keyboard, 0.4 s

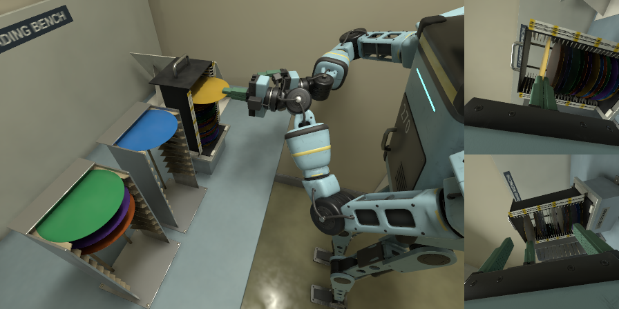R 77 434 695, -100 0 -6, 0 100 1, 110. L -32 376 605, -95 0 32, 0 100 0, 0. Base. Camera 694, -3 73 68, 100 4 0

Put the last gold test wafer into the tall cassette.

L> a31 r1 w10
